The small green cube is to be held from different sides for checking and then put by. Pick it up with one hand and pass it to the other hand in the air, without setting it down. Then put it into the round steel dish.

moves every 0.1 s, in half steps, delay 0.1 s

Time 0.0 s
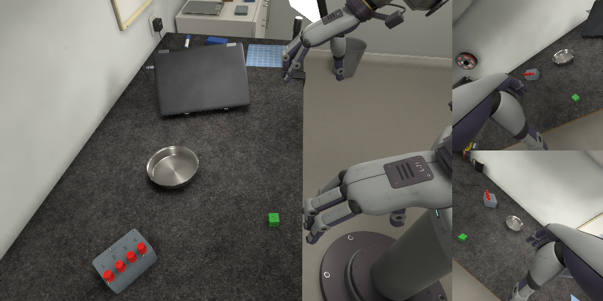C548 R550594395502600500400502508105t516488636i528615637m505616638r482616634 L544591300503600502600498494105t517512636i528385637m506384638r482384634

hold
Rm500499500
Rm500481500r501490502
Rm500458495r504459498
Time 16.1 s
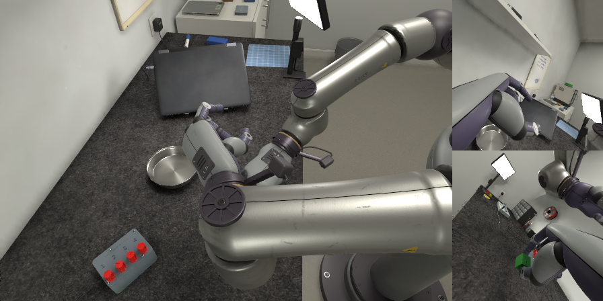C548 R508632330456584470447448433001t515532636i524567638m506532579r489528571 L499583343537537585579536450024t517481637i525417638m506464599r489470588

R505452547474488524500 L504506500503500496500
R504454547474490524500 L509514500505500493500
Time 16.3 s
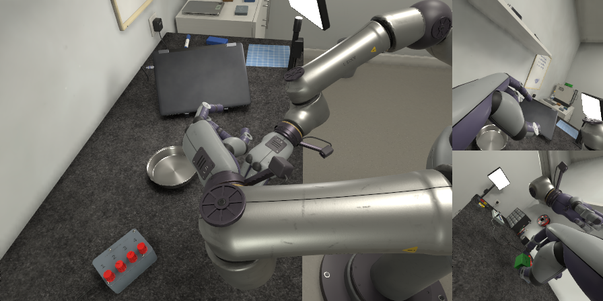C548 R508628333451579463452440436001t516532636i524567638m505532579r489528571 L499583343537537585579536450024t517481637i525417638m505464599r489470588

R504454549472490525500t506522493i498480492 L510522497510498488500
R506456548474488524500 L510524497511498486500
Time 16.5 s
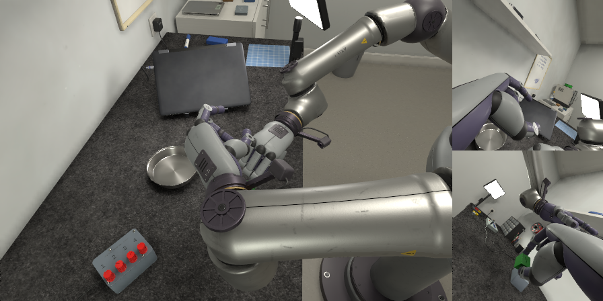C548 R508622338446571454460431440001t516532636i524567638m505532579r489528571 L500585343538534586580535451024t517481637i525417638m506464599r489470588

R505456547474488524500 L509526496512498483500
R506456548473490522500 L509526496513498482500
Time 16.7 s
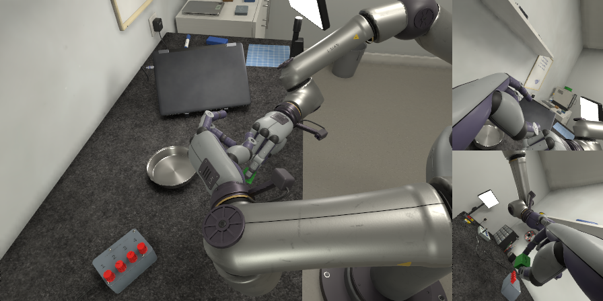C548 R509615344441558444472420447001t516532636i524567638m505532579r489528571 L501588342539527588583532454024t517481637i525417638m506464599r489470588

R504454549473490522500 L511526499513498482500
R504452549474490524500 L513524504513498485500
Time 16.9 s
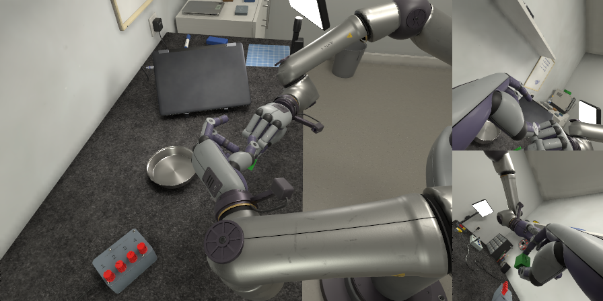C548 R509611348439550439478415452001t516532636i524567638m505532579r489528571 L502590342539521589585529456024t517481637i525417638m506464599r489470588

R505452547476490523500 L513520507511498486500
R505456542479490520500 L512512510507498487500
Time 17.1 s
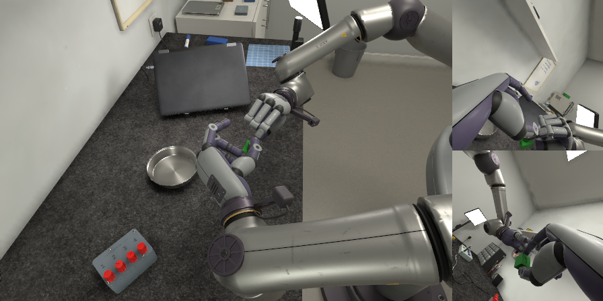C548 R510603354437535431490408462001t516532636i524567638m505532579r489528571 L503593342540513591587526458024t517481637i525417638m505464599r489470588

R504462536481492516500 L509508513506498490500
R504468527487494513500 L507504514506498495500
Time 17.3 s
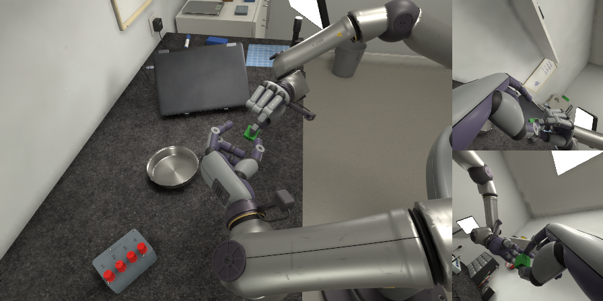C548 R511598358437526426498405469001t516532636i524567638m505532579r489528571 L504594344539509592589523460024t517481637i525417638m505464599r489470588

R502478517491498509500 L505504511503500496500
hold
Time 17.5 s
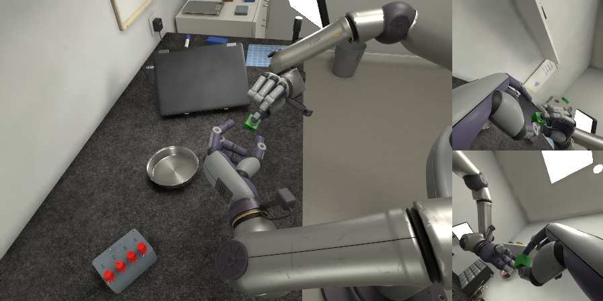C548 R511595360438521425502404472001t516532636i524567638m506532579r489528571 L505594345539506592589522461024t517481637i525417638m505464599r489470588

L500500500
hold
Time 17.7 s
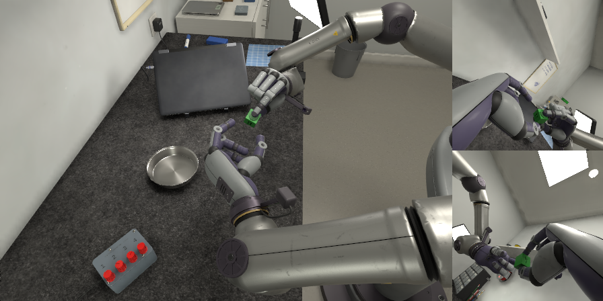C548 R511594361437519424503404474001t516532636i524567638m505532579r489528571 L505594345539506592589521460024t517481637i525417638m506464599r489470588

hold
L505502515499502498500
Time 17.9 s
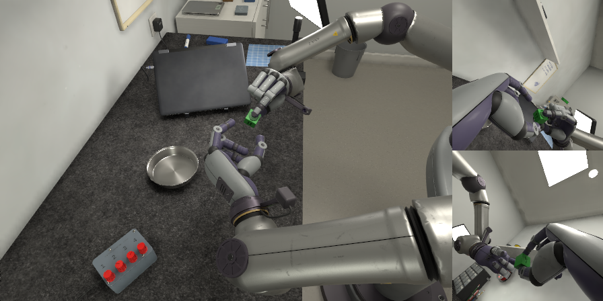C548 R511594361437519424503404474001t516532636i524567638m505532579r489528571 L505594345539506592589521460024t517481637i525417638m505464599r489470588

L513504531496502497500
L518504540496504496500
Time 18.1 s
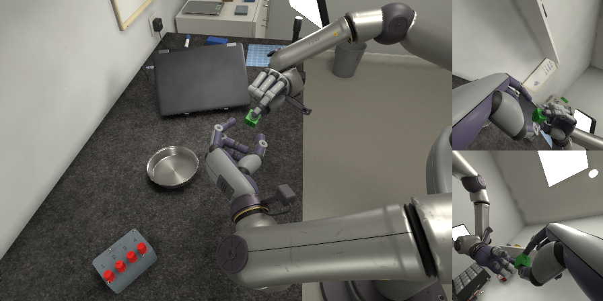C548 R511594361437519424503404474001t516532636i524567638m505532579r489528571 L507595349540507591589520459024t517481637i525417638m506464599r489470588

L518502540
L514504533497502499500
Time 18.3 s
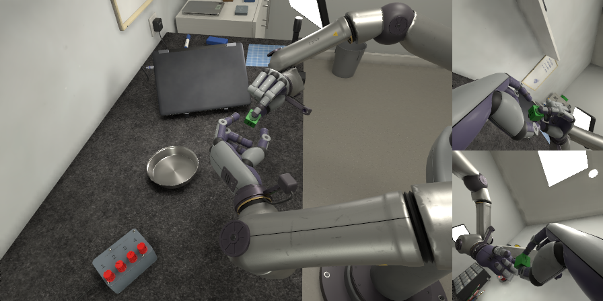C548 R511594361437519424503404474001t516532636i524567638m505532579r489528571 L509595353542507591589518458024t517481637i525417638m505464599r489470588

L510504524497500499500
L504504513
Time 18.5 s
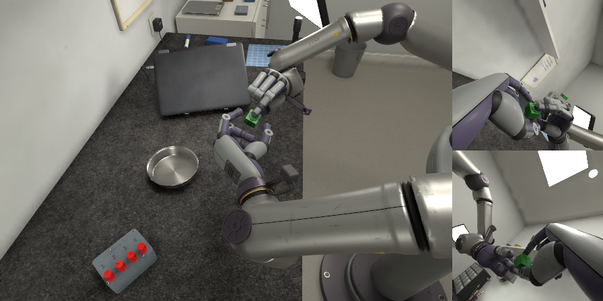C548 R511594361437519424503404474001t516532636i524567638m505532579r489528571 L510596356542508591589518458024t517481637i525417638m505464599r489470588

hold
hold
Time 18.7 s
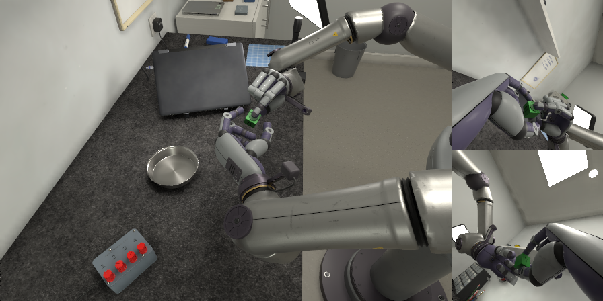C548 R511594361437519424503404474001t516532636i524567638m506532579r489528571 L510596356542508591589517458024t517481637i525417638m506464599r489470588

Lt500497500i500502500
Lt500492500i499507500
Lt500487500i499512500
Lt500488500i499512500
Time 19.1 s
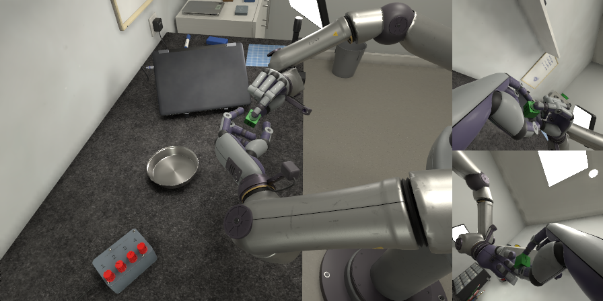C548 R511594361437519424503404474001t516532636i524567638m505532579r489528571 L510596356542508591589517458017t517476637i525422638m506464599r489470588

Lt500498499i500502499
Lt500491497i499509497m500501497r500500497
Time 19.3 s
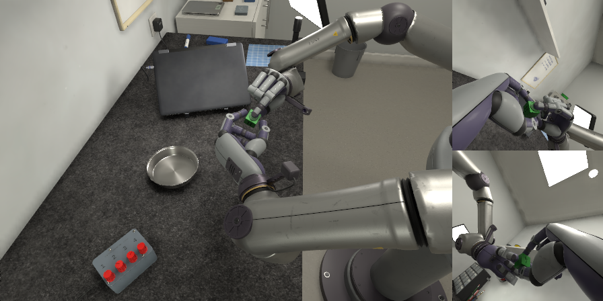C548 R511594361437519424503404474001t516532636i524567638m505532579r489528571 L510596356542508591589517458005t517468637i524429638m505464599r489470588

Lt501483495i498518494m500502495r500501495
Lt502476492i498525490m500502495r500502495
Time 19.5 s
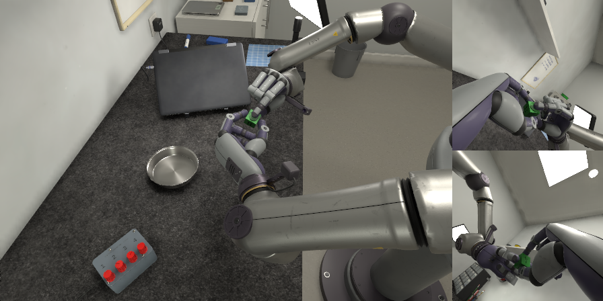C548 R511594361437519424503404474001t516532636i524567638m506532579r489528571 L510596356542508591589517458003t517467636i524430637m506464597r489470587

Lm500502495r500501495
Lt503478492i498524490m500502495r500501495
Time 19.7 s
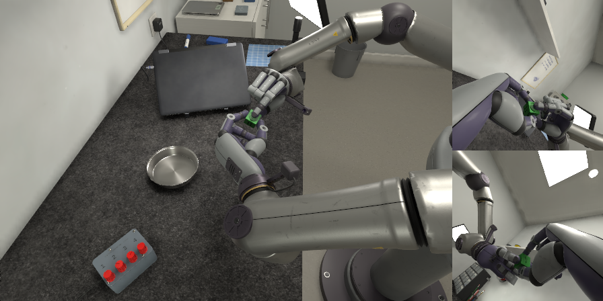C548 R511594361437519424503404474001t516532636i524567638m506532579r489528571 L510596356542508591589517458001t516466636i524431637m505466594r489471583

Lm500502495r500501495
Lm500502495r500501495
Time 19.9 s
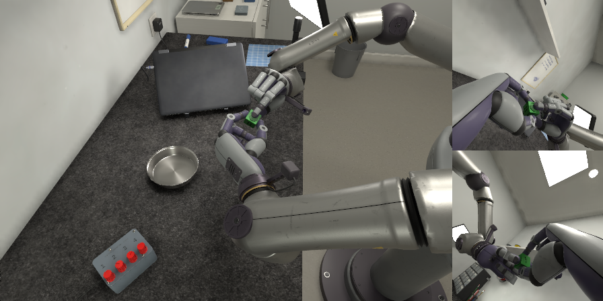C548 R511594361437519424503404474001t516532636i524567638m506532579r489528571 L510596356542508591589517458000t516465636i524431637m505467591r489471580

Lm500501495r500501495
Rt506519494i498482493 Lm500501495r500501495
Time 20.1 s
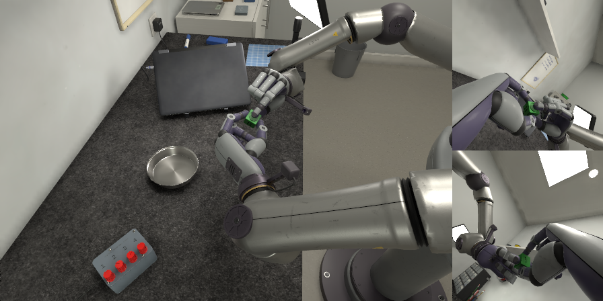C548 R511594361437519424503404474001t516532636i524567638m506532579r489528571 L510596356542508591589517458000t516465636i524431637m506468588r489472577

Rt502508498i499493497 Lm500501495r500500495
R503500501t500499500i500501500 Lm500501495
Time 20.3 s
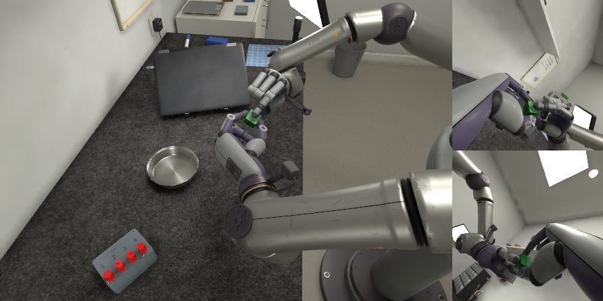C548 R511594361437519424503404474001t516532636i524567638m506532579r489528571 L510596356542508591589517458000t516465636i524431637m506468585r489473574

R503498501t500499500i500501500
R504498503t500499500i500502500 Lt504478492m500500497r500500499
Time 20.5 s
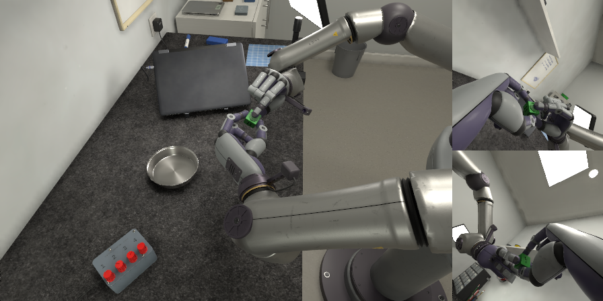C548 R512594361437519424503404474003t515530637i524568638m506532579r489528571 L510596356542508591589517458000t515465636i524431637m506469582r489472571

R513496516t501499500i500502500
R526492534t501497500i501505500m500500501r500500501 Lt506478493m500499497
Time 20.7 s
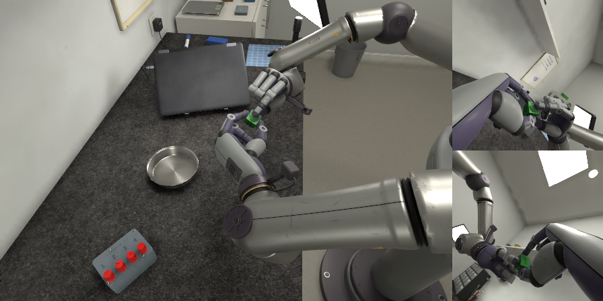C548 R512594362437519424503404474005t515529637i524569638m506532579r489528571 L510596356542508591589517458000t514465635i524431637m506469581r489472571

R537484546t501490500i501510501m500501509r500501509 L486506498
R544482552t501486500i502515500m500502513r500501512 L468512494497500504500
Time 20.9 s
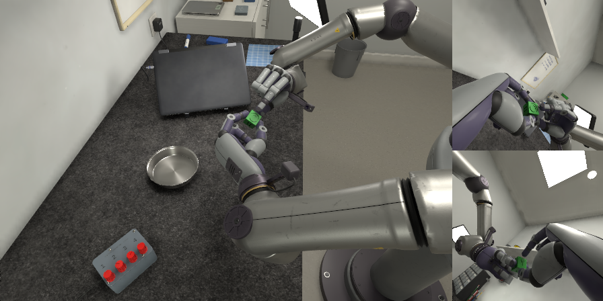C548 R515593366437519425503404474008t516527637i524572638m506532579r489528571 L510596356542508591589517458000t514465636i524431637m505468579r489472571

R539482547i501514500m500502513r500501512 L458518496489502510500
R530486538m500503510r500502508 L454520503482502518500
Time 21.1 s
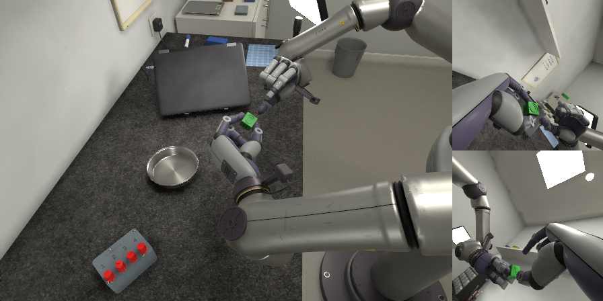C548 R520591372437519425503404474023t516518637i525582638m505533589r489529580 L505598355542511590588518457000t514465636i524432637m505468578r489472571

R516494523m500503507r500502505 L453522510478502522500
Rr500501503 L455522513475502526500t507478492
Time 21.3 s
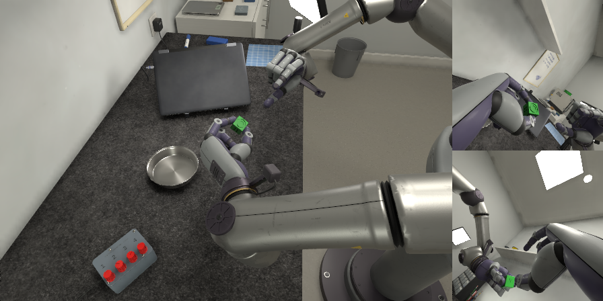C548 R523589375437519425503404474029t517515637i526587638m505535595r489530585 L500600356542521589586522454000t514465636i524432637m506468578r489472571

Rm500501502 L459522512475502526500
Rm500500501r500500501 L460522513475502526500
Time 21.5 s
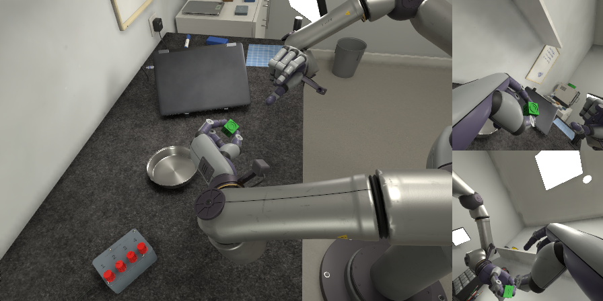C548 R523589376437519424503404474031t517514637i526588638m506536597r489531587 L496603358540533585583526451000t514465636i524432637m506468578r489472571

Rr500500501 L462522514475502526500
L464522518475502526500
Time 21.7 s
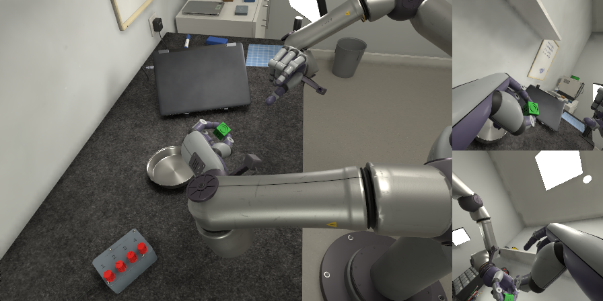C548 R523589376437519424503404474031t517514637i526588638m506536598r489530588 L492605359538542583581528448000t514465636i524432637m506468578r489472571

L468520516475502526500
L469520518473502527500t508478492
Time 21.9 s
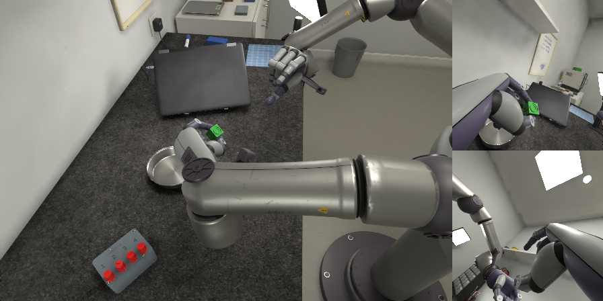C548 R523589376437519424503404474031t517514637i526588638m505536598r489530588 L489608360535553578578531445000t514465636i524432637m505468578r489472571

L470520517473502527500
L470522517475502526500
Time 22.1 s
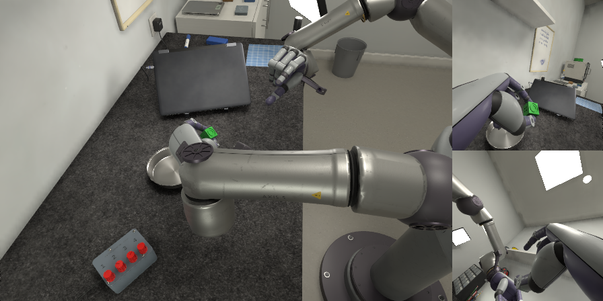C548 R523589376437519424503404474031t517514637i526588638m506536598r489530588 L484611363528566570573533440000t515466636i524431637m506468578r489472571

L470524515475502526500
L472524516473504527500
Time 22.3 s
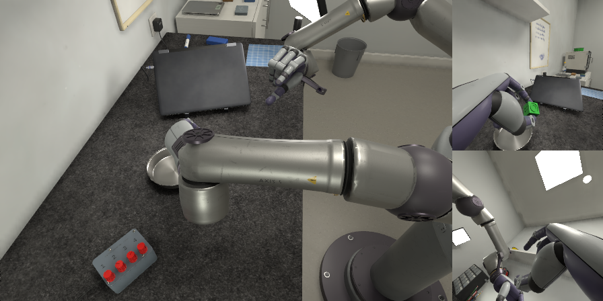C548 R523589376437519424503404474031t517514637i526588638m505536598r489530588 L481614364522574563569534436000t516466636i524431637m505468578r489472571

L473526518473504527500
L473526518475502526500
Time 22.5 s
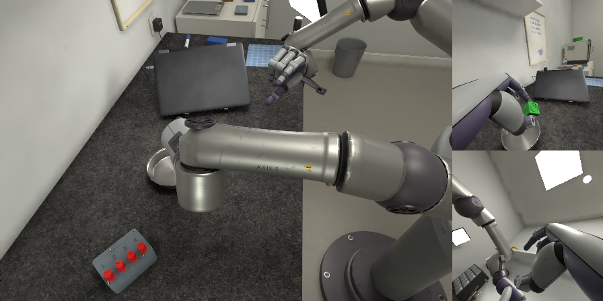C548 R523589376437519424503404474031t517514637i526588638m506536598r489530588 L478617366515582555564534431000t516466636i524431637m506468578r489472571

L473528518475502526500
L473530518473502527500
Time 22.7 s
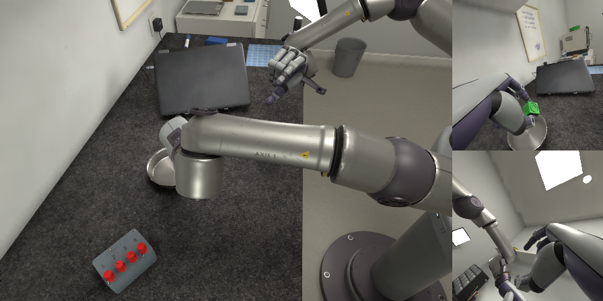C548 R523589376437519424503404474031t517514637i526588638m505536598r489530588 L475620368507588547560533428000t516466636i524431637m505468578r489472571

L473532518473502527500
L475532517473502527500
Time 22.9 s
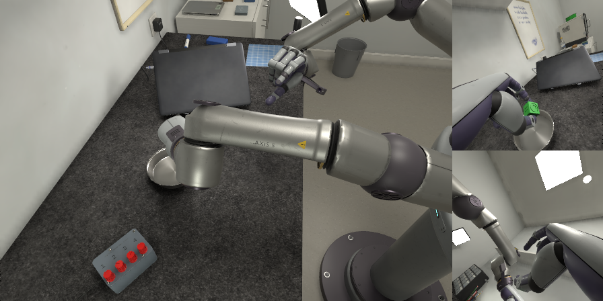C548 R523589376437519424503404474031t517514637i526588638m505536598r489530588 L473623369501592540557532425000t516466636i524431637m506468578r489472571

L477532516475502526500
L479536517475502526500
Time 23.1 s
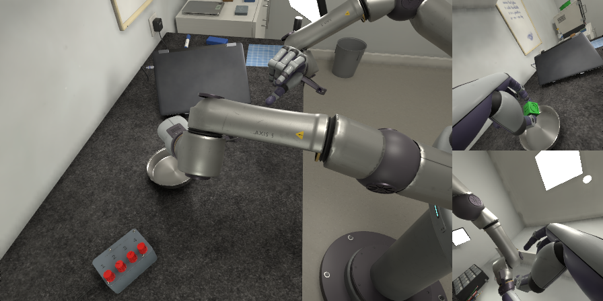C548 R523589376437519424503404474031t517514637i526588638m506536598r489530588 L469627371490595529552530420000t516466636i524431637m506468578r489472571

L479538517473502527500
L478540518473504527500
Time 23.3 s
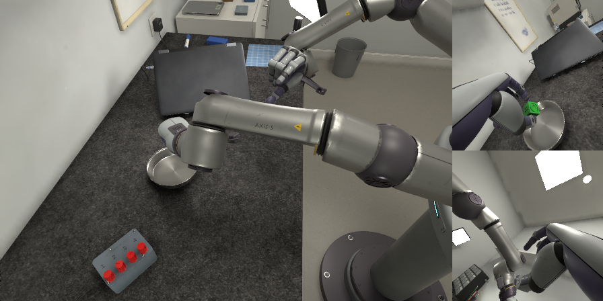C548 R523589376437519424503404474031t517514637i526588638m505536598r489530588 L467632373481596520549527417000t516466636i524431637m505468578r489472571

L479542517474504524500
L482544513476502523500
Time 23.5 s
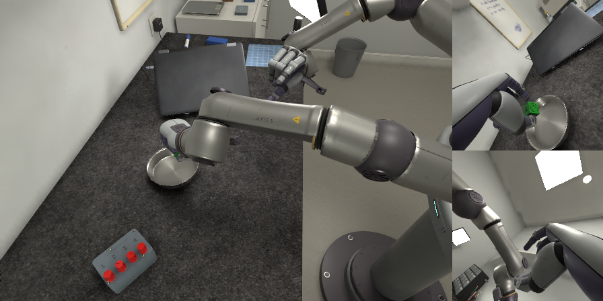C548 R523589376437519424503404474031t517514637i526588638m505536598r489530588 L464636374472595511545523414000t516466636i524431637m505468578r489472571

L486536512481502521500
L489528510486502516500
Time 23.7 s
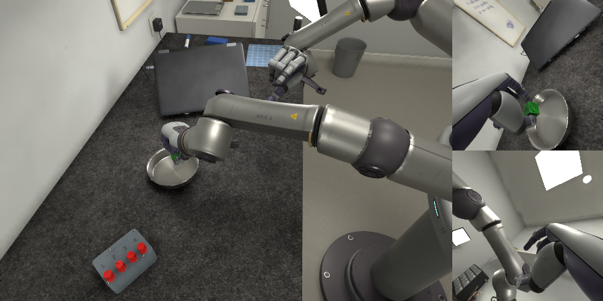C548 R523589376437519424503404474031t517514637i526588638m505536598r489530588 L462641375464593503543519412000t516466636i524431637m505468578r489472571

L494518505492500511500
L498506501496500504500
